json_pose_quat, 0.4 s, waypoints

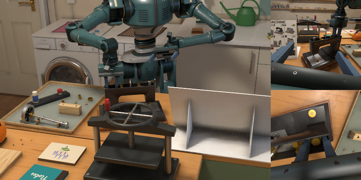R 535 -362 165, 0 0 -100, -20 -98 0, 32. L 414 -72 229, 76 -64 -6, -64 -74 -21, 110. Base. Camera 2088 -742 888, -87 27 -42, 31 95 -3
{"right": {"position": [0.535, -0.362, 0.165], "rotation": [0.000, 0.995, -0.102, 0.002], "gripper": 0.032}, "left": {"position": [0.414, -0.072, 0.229], "rotation": [0.165, 0.653, -0.322, 0.665], "gripper": 0.110}, "base": [0.000, 0.000, 0.000]}

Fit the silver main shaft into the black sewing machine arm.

{"right": {"position": [0.536, -0.362, 0.171], "rotation": [0.001, 0.995, -0.102, 0.001]}}
